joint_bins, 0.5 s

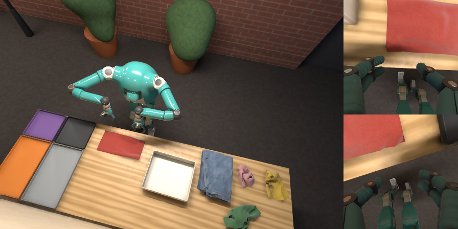R joints 83 67 -64 136 -102 89 13, 367 -163 919, 17 0 -98, -26 -97 -4, 67, tips 0 -42 145, 12 41 147, -12 41 147. L joints 86 62 -62 129 -107 92 -5, 427 140 948, 31 0 -95, 0 -100 0, 59, tips 0 38 146, 12 -38 147, -12 -38 147. Torso joints 455. Base. Camera 1044 493 2483, -48 -6 -87, -22 97 5

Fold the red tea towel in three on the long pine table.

128 128 128 126 128 128 127 134 128 128 128 128 128 128 128 128 128 128 128 128 126 128 127 127 120 128 128 128 128 128 128 128 128 128 128 71 128 128
